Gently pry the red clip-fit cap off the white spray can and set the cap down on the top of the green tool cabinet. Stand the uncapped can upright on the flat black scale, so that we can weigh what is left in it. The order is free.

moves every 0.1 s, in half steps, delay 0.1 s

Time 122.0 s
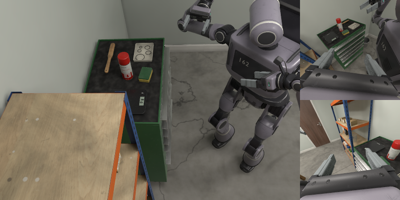C552 R535722531456527414411499545094e532769605 L585722443434547558574530560094e648758385

hold
R494504501
R484510503502502500500
R464520504504506497500
R442530506505510495500
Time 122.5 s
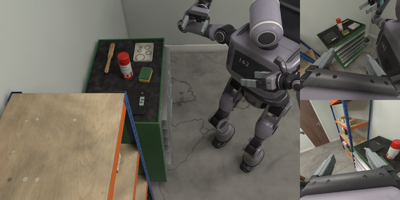C552 R532724531455528415411499546094e532770605 L585722443433547558574530560094e648758385

R422540508507512495500
R411546512507512495500
R405550513507514493500
R403552513509516492500
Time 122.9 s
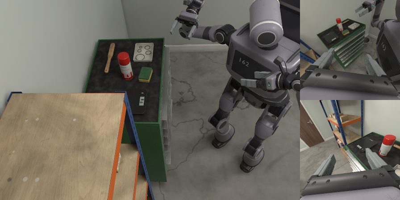C552 R515733533450535421415501553094e535780602 L585722443433547558574530560094e648758385

R401552512509516494500
R401552512509516494500
R401554514509516492500
R403552513507514495500e514504510
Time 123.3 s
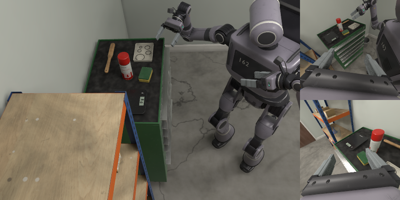C552 R493745536444543429422501563094e538787601 L585722443433547558574530561094e648758385

R403550513507514495500
R401550514509516494500
R401550512509516494500
R404550511507516495500
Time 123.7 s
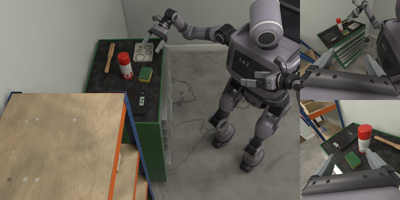C552 R472757539439550438429501571094e540786603 L585722443433547558574530561094e648758385

R419542511505514495500
R437532509505510495500
R456518506504506497500
R474508503502504500500
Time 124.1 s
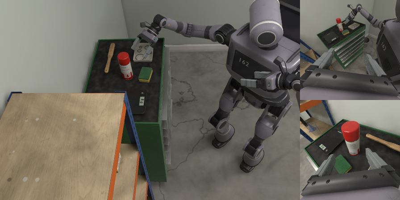C552 R456766542437556446435500576094e537781604 L585722443433547558574530561094e648758385

R488504502
hold
hold
hold
R495504495
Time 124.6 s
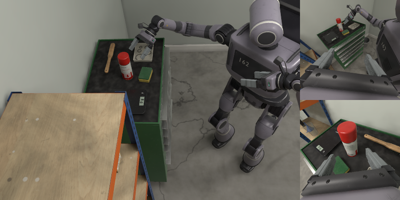C552 R454767542436556447436500577094e536780604 L585722443433547558574530560094e648758385

R490512490498500502500
R479526483495500505500
R469538477493500507500
R460546469493500507500
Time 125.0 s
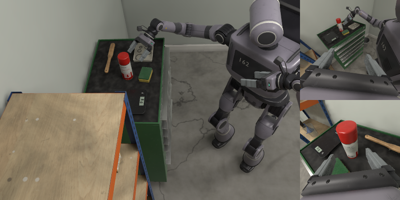C552 R451771539435553446436500577094e536781604 L585722443433547558574530560094e648758385

R452548462493500507500
R450544458493500507500
R452538460495500507500
R459530465497500505500
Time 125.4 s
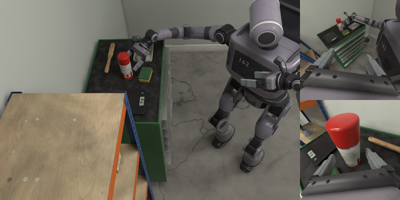C552 R440781531432547444436500577094e534782600 L585722443433547558574530561094e648758385

R466522471
R478514482
R490506492498500500500
R497502496
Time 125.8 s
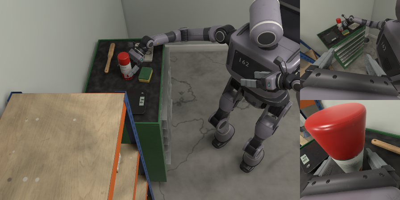C552 R434785526431546444436500577094e530783595 L585722443433547558574530561094e648758385

hold
hold
R500500500500500500460
R500500500500500500460
R500500500500500500460
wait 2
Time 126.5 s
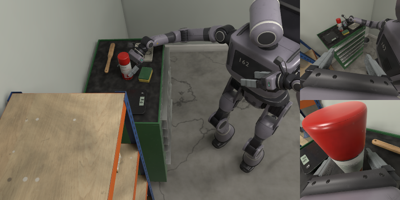C552 R434785526431546443436500577086e529783594 L585722443433547558574530560094e648758385

R500500500500500500460
R500500500500500500490
R500500500500500500490
R500500500500500502490
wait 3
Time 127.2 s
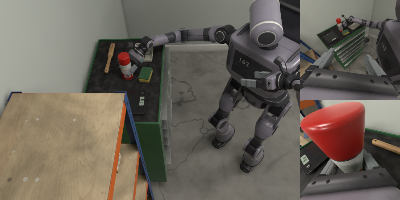C552 R434785526431545443436500577069e529783595 L585722443433547558574530560094e648758385

hold
R500488500 L491502504502500500494
R504474497 L479506510504498501500
R511448492500498500500 L462512517506496501500
R523432484500494500500 L445518524509496503500
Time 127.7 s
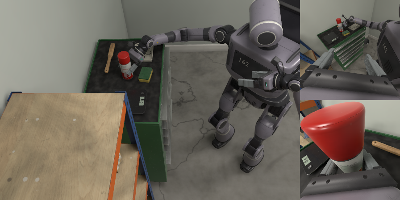C552 R435782526431546443436500577069e529782595 L582723445433546558573529562094e647759385

R545440466500482500500e492484499 L426524532513494502500
R566466448500470500500 L415528536515492503500
R577486440500464500500 L411528538515492503500
R579496441500462500500 L411528538515492503500
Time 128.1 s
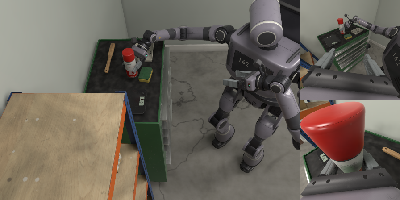C552 R445772517441546433425500566069e527779595 L565729452430539559570524567088e638763388

R579500441500460500500 L411528538515492503500
R577502443498462500500 L411528538515492505500
R577500443498462500500 L409528539515492505500
R579502443500462500500 L409528539517492503500
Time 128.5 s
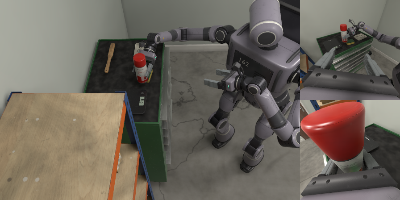C552 R462772504462545419409500542069e527781594 L546735461426531559566518573088e627768394

R579500443500462500500e491518471 L411528538517492503500
R578500445500462500500 L411528536515492503500
R578500445500462500500 L409528537515492503500
R572500450500464500500 L411528536515492503500
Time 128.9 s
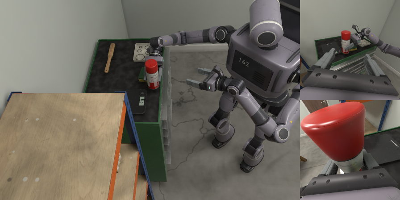C552 R478772491486546412401500515069e526784588 L526741469422523559562510578088e617773404

R560500459500470500500 L413528536515492503500
R544500472498478500500 L419524533515492503500
R527500483498486500500 L434520528513494504500
R515500491 L451516521509494503500
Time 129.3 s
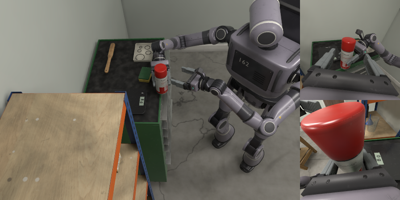C552 R490773483505545411400500495069e523786582 L508746477419515557558502582088e607776415

R506498497500498500500 L469510510504496501500
L483504505502498502500
hold
L498500500
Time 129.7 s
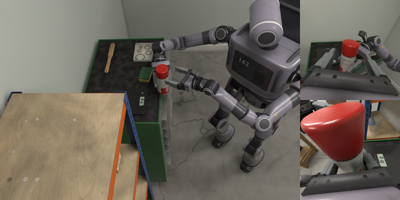C552 R491773482506545411400500493069e523786581 L502748480418512556556500583088e604777421

hold
hold
L493500505
R500498500 L482502513
L466504526
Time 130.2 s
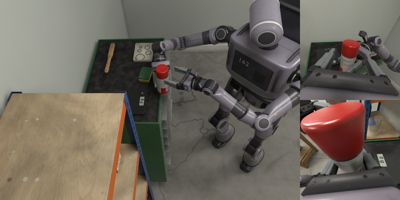C552 R491773482506545411400500493069e523786581 L501748480418512555556500583088e603777422

L453506535
L451508533
L458506528
L473504517e483478521
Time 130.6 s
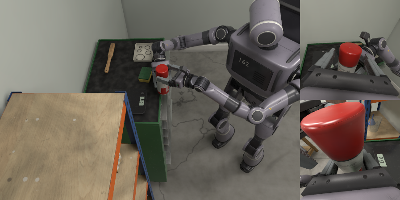C552 R491773482506545411400500493069e523786581 L492750487418512556556500583088e598773430

L485502509e492480503
hold
hold
hold
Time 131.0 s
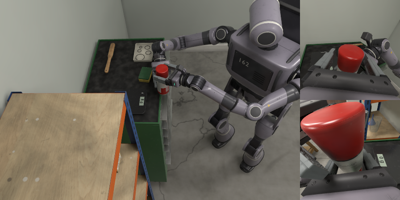C552 R491773482506545411400500493069e523787581 L489750489418512556556500583088e596770432

L500500500502500500460
L500500500502500500460
L500500500500500500460
hold
L502498500500500500460
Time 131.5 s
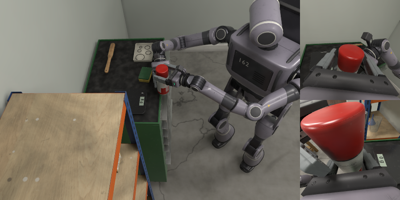C552 R491773482506545411400500493069e523787581 L489750489418512556556500583067e596770432

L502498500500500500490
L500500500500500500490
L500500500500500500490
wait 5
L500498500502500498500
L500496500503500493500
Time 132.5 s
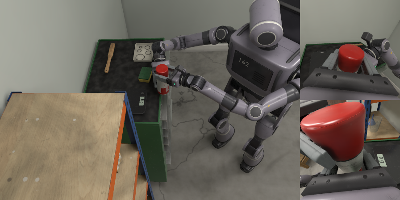C552 R491773482506545411400500493069e523787581 L489750489418512556556500583066e596770432

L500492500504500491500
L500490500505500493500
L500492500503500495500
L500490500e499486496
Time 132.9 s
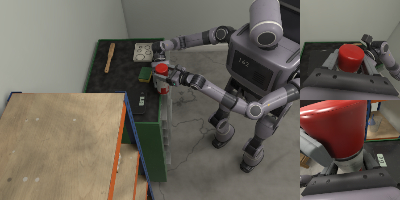C552 R491773482506545411400500493069e523786581 L489749489419515556556495583066e595768433

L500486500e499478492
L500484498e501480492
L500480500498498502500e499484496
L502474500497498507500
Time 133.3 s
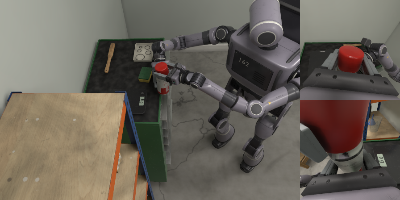C552 R491773482506545411400500493069e523786581 L488746489419515556556494583067e595764432

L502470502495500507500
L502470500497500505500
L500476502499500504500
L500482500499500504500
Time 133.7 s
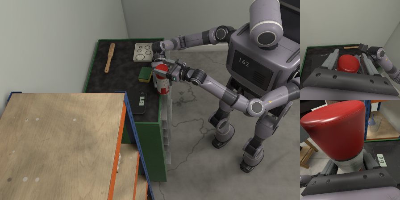C552 R491773482506545411400500493069e523786581 L489739489418513555555498583067e595761431

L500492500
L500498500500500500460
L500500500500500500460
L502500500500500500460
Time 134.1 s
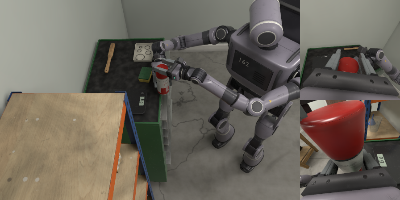C552 R491773482506545411400500493069e523786581 L489738489417512555555500583056e595760431

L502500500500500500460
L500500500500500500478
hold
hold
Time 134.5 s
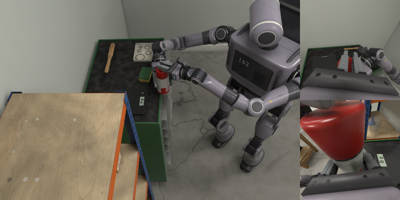C552 R491773482506545411400500493069e523786581 L489738489417512555555500583016e595760431

hold
L500500500500500500540
L500500500500500500540
L500500500500500500540
L502500500500500500540
L502500500500500500540
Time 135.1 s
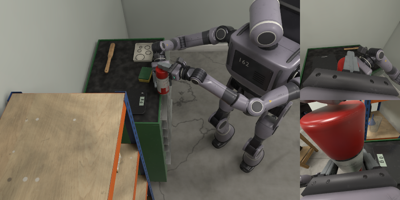C552 R491773482506545411400500493069e523786581 L489738489417512555555500583010e595760431

L500500500500500500540
L500500500500500500538
hold
hold
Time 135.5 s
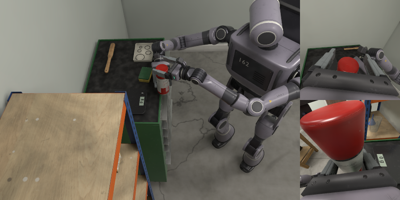C552 R491773482506545411400500493069e523786581 L489738489417512555556500583088e595760431

hold
L500506500
L500516500
L500530500
L500540500
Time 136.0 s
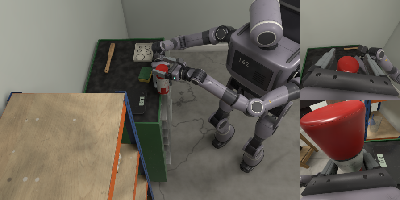C552 R491773482506545411400500493069e523786581 L489739489417512555556500583088e595761431

L500542500
L502538502
L502528502
L500514500
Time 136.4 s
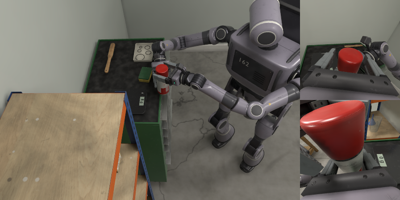C552 R491773482506545411400500493069e523786581 L489748489417512555555500583088e596766431

hold
hold
hold
L500500500498500500460
L500500500498500500460
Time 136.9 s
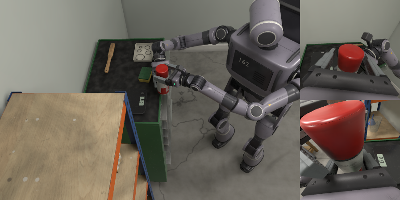C552 R491773482506545411400500493069e523786581 L489750489417512555555500583088e596768431

L502500500500500500460
hold
L500500500500500500460
L500500500500500500490
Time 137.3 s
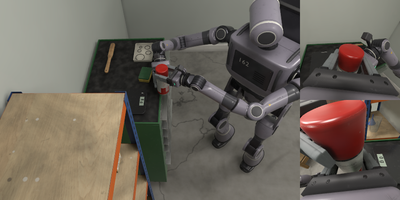C552 R491773482506545411400500493069e523786581 L489750489417512555555500583065e596768430

L500500500500500500490
L500500500500500500490
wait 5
L500490500
L500480500
L500468502
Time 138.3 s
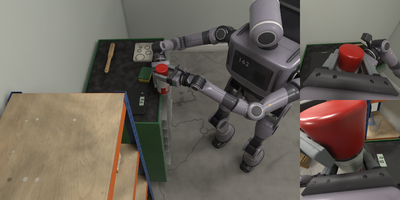C552 R491773482506545411400500493069e523786581 L489749489417512555556500583064e596767430

L500462502
L500458500
L502460500
L502472500
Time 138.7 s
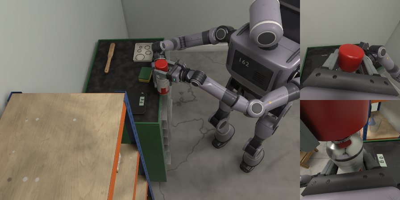C552 R491773482506545411400500493069e523786581 L489741489417512555556500583064e595762431

L500484500
hold
hold
hold
R490498500500502500500
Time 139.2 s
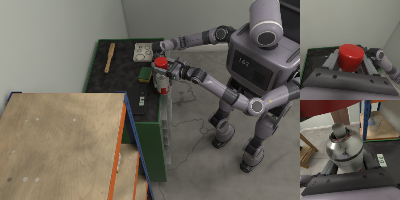C552 R491773482506545411400500493069e523786581 L489738489417512555556500583064e595760431

R477498496500506500500
R456498494500512500500 L500508500
R435498489500518500500 L500516500
R414498487500524500500 L500532500
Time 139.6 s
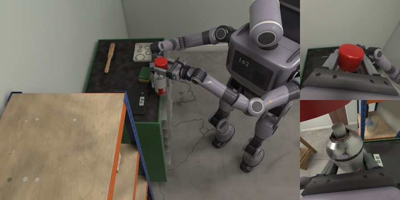C552 R486773481502546411400500498069e522786579 L489738489417512555556500583064e595760431

R402500485498526500500 L498548500
R396498486498528500500 L498562500
R394498487500530500500 L498576502
R394498487500530500500 L498582500
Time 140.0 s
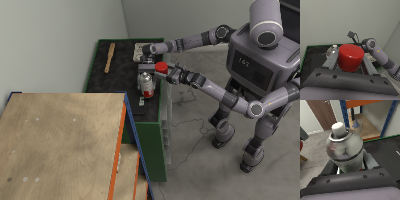C552 R466773479486545412401500516069e518784572 L488748489417512555555500583064e596766431

R394498487498530502500 L498584500
R398502488498528502500 L498582500
R408506488500524500500 L498574500
R429516490500518500500 L500560500
